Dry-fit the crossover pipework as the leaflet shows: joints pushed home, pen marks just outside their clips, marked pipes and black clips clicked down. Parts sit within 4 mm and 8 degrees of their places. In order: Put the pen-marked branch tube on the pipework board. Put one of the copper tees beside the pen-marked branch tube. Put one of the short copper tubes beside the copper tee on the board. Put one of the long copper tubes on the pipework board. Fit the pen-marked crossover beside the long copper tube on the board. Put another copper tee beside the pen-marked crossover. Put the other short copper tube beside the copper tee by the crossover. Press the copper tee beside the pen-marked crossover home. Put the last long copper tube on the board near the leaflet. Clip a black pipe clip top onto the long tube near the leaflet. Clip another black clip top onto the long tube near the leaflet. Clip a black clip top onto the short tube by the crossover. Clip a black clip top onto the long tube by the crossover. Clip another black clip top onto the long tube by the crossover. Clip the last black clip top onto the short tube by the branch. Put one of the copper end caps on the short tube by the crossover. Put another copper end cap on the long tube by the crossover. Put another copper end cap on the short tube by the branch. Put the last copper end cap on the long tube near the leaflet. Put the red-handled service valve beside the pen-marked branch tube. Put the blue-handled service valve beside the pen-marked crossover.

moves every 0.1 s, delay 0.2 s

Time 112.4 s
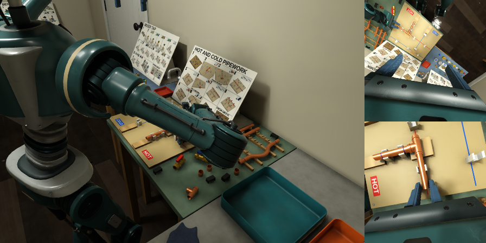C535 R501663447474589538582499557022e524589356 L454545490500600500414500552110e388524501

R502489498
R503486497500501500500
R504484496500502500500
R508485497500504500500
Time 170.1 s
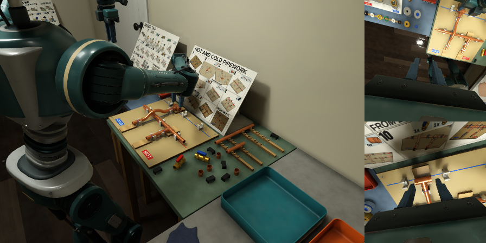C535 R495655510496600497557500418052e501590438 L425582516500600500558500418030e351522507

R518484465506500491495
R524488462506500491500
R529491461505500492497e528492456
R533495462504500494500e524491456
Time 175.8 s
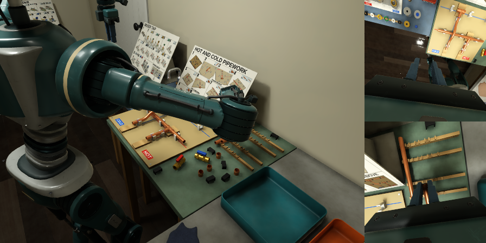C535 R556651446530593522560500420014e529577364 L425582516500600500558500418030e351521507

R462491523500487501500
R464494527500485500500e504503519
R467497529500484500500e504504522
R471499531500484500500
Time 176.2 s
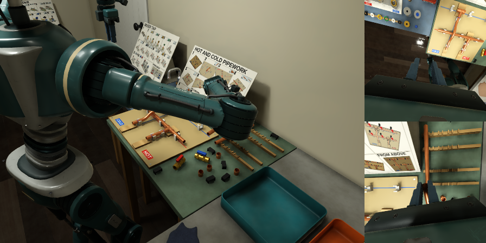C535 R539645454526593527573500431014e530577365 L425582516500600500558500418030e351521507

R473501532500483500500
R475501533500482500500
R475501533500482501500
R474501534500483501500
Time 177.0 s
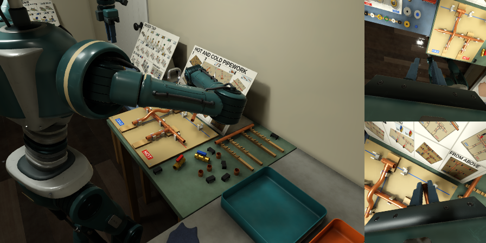C535 R515646482509593536597500477014e530584389 L425582516500600500558500418030e351522507

R474500533500483500500
R475500532500483500500
R475500532500483500500
R475501533501483500500
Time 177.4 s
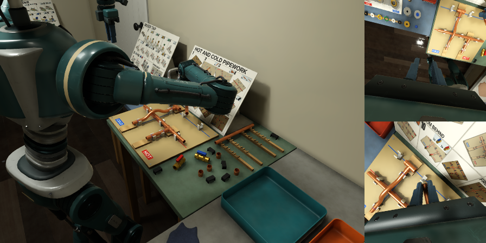C535 R504646497498593537600500504014e526585403 L425582516500600500558500418030e351522507

R475502533501483500500
R477503532500485500500
R479504532500487500500
R479505532501488500500
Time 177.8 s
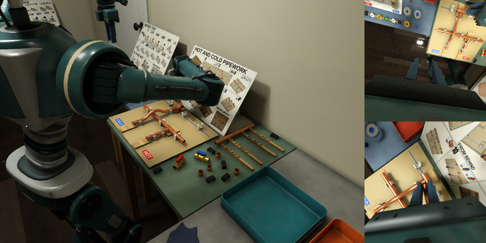C535 R493647511489593536596500529014e520587418 L425582516500600500558500418030e351522507

R480507531501489500500e473499532
R481508530500490499500e470499532
R483508530500491499500e467501531
R485509526500492500500e467502527
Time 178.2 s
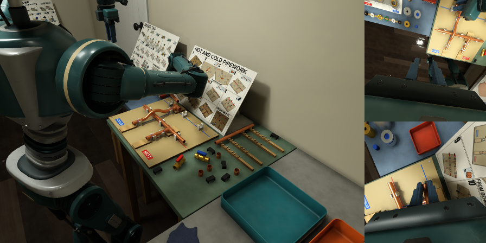C535 R484649525482593533589501546014e509588432 L425581516500600500558500418030e351522507

R488509521501493500500e469501522 L500499500
R491511514501496500500
R494512508500498500500
R498510504
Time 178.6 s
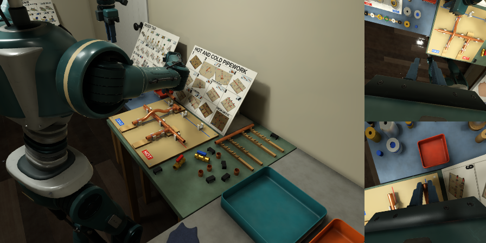C535 R478653535479593531583500556014e494588444 L425581516500600500558500418030e351522507

R500508502
R500506500
R500504500
hold
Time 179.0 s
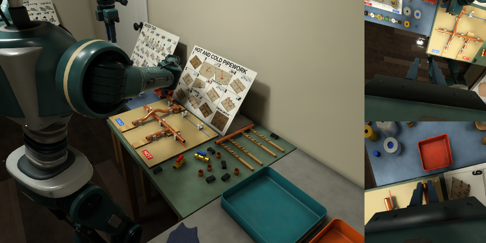C535 R477658537478593531582501557014e488590447 L425582516500600500558500418030e351522507

hold
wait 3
R500501500
R500502499
R500504499500499499500
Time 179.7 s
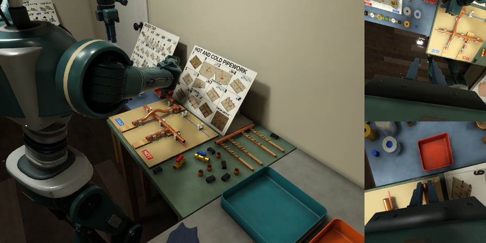C535 R477658537478593531582500557014e487590447 L425582516500600500558500418030e351522507

R501506499
R500507499
R500506499
R500504499
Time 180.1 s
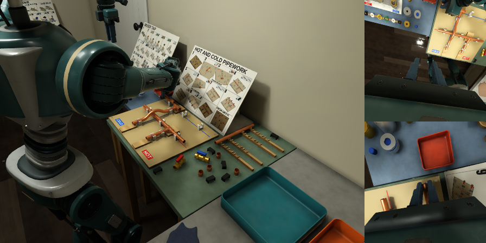C535 R477660536479593530582500557014e486591447 L425582516500600500558500418030e351522507

R500503500
R501503499
R501502499
R502502498
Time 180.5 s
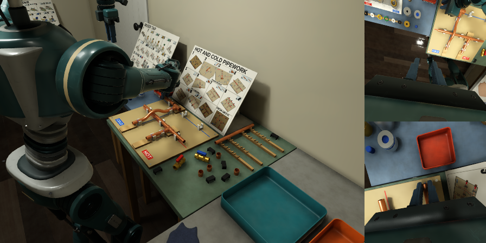C535 R477662536479593531582500557014e485592447 L425582516500600500558500418030e351522507

R501501498
R502501497
R502500497
R502500497
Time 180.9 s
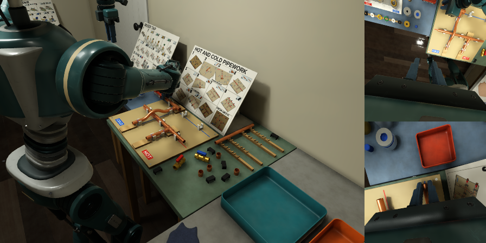C535 R478663535479593531582500557014e486592447 L425582516500600500558500418030e351522507

R502500497
R502500497
R502500497
R502500497
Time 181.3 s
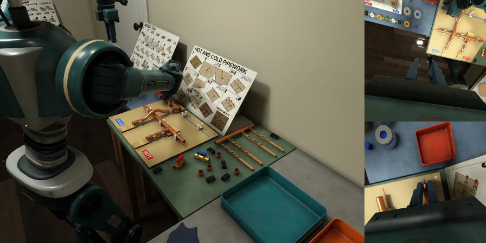C535 R479663534479593531582500557014e489593445 L425582516500600500558500418030e351522507

R503500496
R502500497
R502500497
R502500497
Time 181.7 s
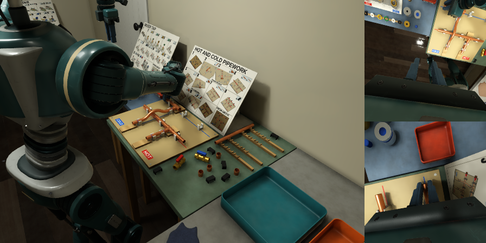C535 R480663533479593531582500557014e491593444 L425582516500600500558500418030e351522507

R502499498
R502500497
hold
R502500497
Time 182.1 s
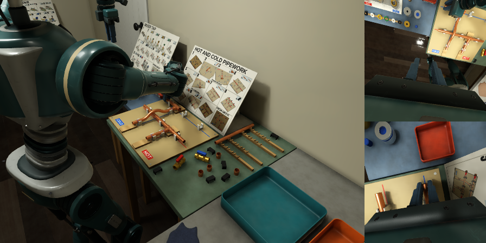C535 R480663532479593531582500557014e493593443 L425582516500600500558500418030e351522507

hold
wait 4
R502501498
R501501499
R501501500
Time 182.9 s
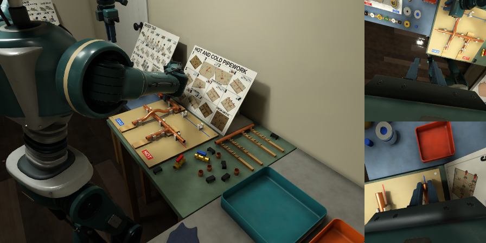C535 R480663532478592531582499558014e493594442 L425582516500600500558500418030e351522507

R500501500
hold
R500500500
hold
hold
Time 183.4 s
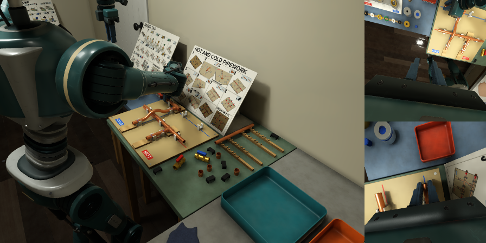C535 R480663532479593530582500557014e492593443 L425582516500600500558500418030e351522507

hold
hold
hold
R500500500500500500514
R500500500500500500510
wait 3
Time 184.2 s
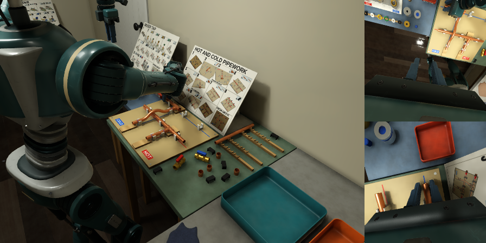C535 R480663532479593530582500557024e492593443 L425582516500600500558500418030e351522507

hold
R501499500
R501497499500500500503
R501493499
R502491498499500500505
R503490495
R506489491498501498500
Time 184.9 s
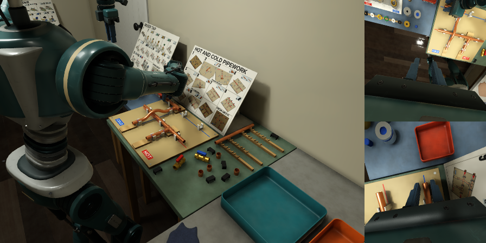C535 R480662532479593530582500557027e493593442 L425582516500600500558500418030e351522507

R510490485495501496500
R514492480493501495500e515489494
R518496474490501494500e516489492
R520497469489501493504e516491491
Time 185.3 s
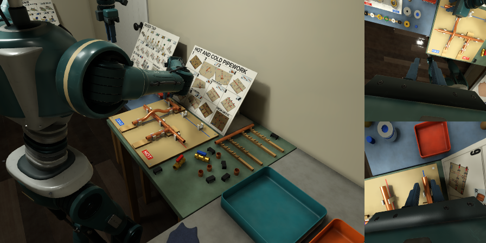C535 R483657528482595527582499557029e498591440 L425582516500600500558500418030e351522507

R520499469489501494500e514493491
R518500473490501494500
R515503477492501495497
R512505482495501497500
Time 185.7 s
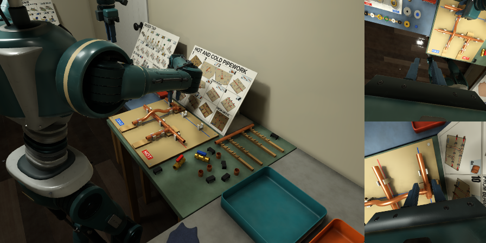C535 R491655516492599513583500555033e505587436 L425581516500600500558500418030e351522507

R508506488
R505506492499500500500
R503504496
R501503499
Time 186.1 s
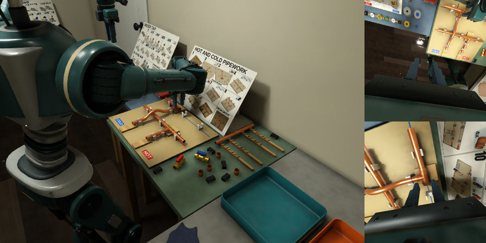C535 R496657508497600505584500554030e509586433 L425582516500600500558500418030e351522507

hold
R500500500
hold
hold
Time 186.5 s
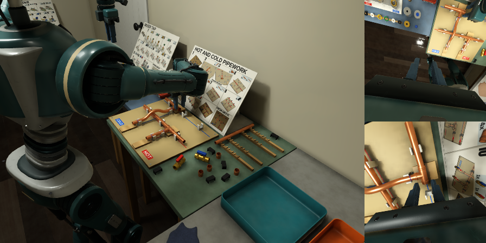C535 R497659507497600505584500554030e509587432 L425582516500600500558500418030e351522507

hold
R500501500
R500502500
R500503500
R500505500
R500506500
R500506500
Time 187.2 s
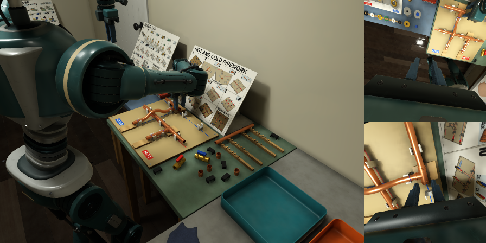C535 R497659507497600505584500554030e509587432 L425582516500600500558500418030e351522507

R500505500
R500505500
R500504500
hold
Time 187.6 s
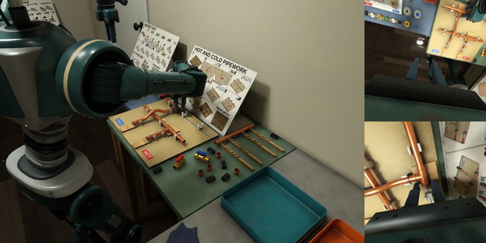C535 R497662507497600505584500554030e508588432 L425582516500600500558500418030e351522507

R500501500
R500500500500500500470
hold
hold
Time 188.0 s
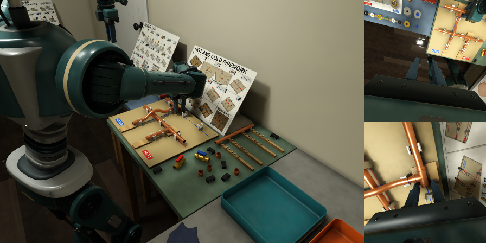C535 R497663507497600505584500554030e508589432 L425582516500600500558500418030e351522507

hold
hold
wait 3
R501500500
hold
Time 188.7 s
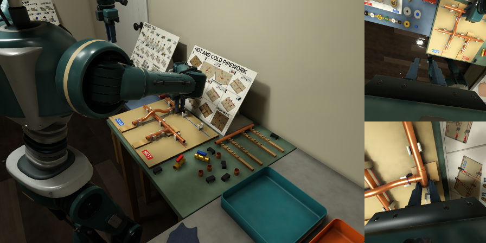C535 R497663507497600505584500554019e508589432 L425582516500600500558500418030e351522507

hold
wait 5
R500500500500500499515
R500500500500500499511
R500500500500500500500
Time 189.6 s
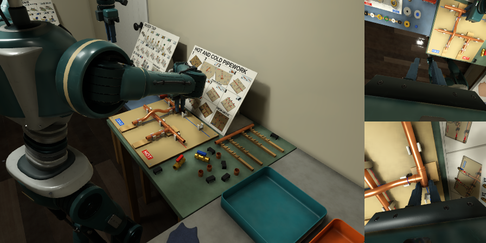C535 R497663507497600505584500554019e508589432 L425582516500600500558500418030e351522507

hold
R500500500
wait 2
R500498500
R500497500
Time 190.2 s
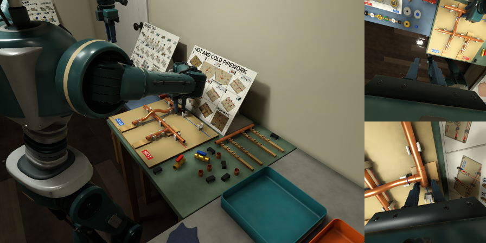C535 R498663507497600505584500554030e508589432 L425582516500600500558500418030e351522507

R500494500
R499492500
R499490501500501500500
R499490500500503500500
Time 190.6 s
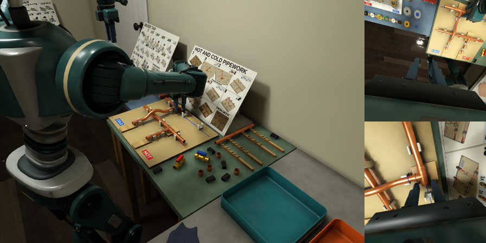C535 R498661507497600505584500554030e508588432 L425582516500600500558500418030e351522507

R499491500499507500500
R499493501499510500500
R498496501500513500500
R497498500500515500500
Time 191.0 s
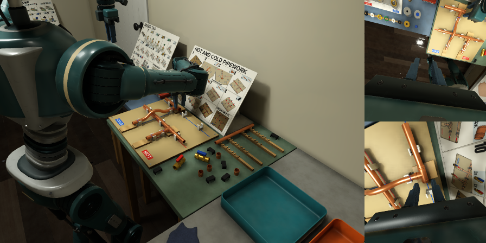C535 R497657507498600504588500548030e509587432 L425582516500600500558500418030e351522507

R497500500499517501500
R497500501499518501500e498498503
R497500501499518500500
R497500501499517500500
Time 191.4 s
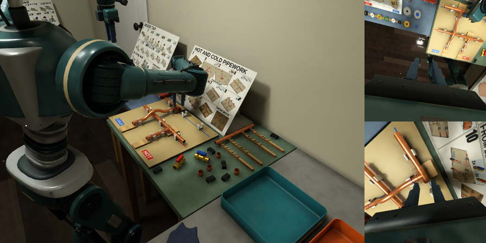C535 R496656507498600504597501526030e509587432 L425582516500600500558500418030e351522507

R497500500499517500500
R497500501500517500500
R496500501500518500500
R497500501499518500500
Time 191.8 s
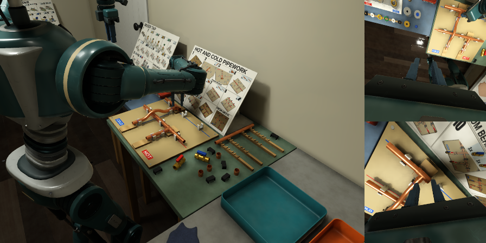C535 R495656507499600503600501499030e508587433 L425582516500600500558500418030e351522507

R497499501499517500500
R497500501499517500500
R497500501500518500500
R497500500500518500500
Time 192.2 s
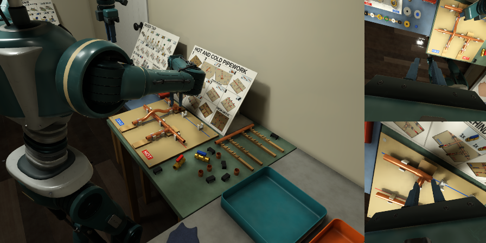C535 R493656508500600502596501473030e507587434 L425582516500600500558500418030e351522507

R497500500499517500500e499498502
R496500501499517501500
R497499501499518501500
R497500501499518500500
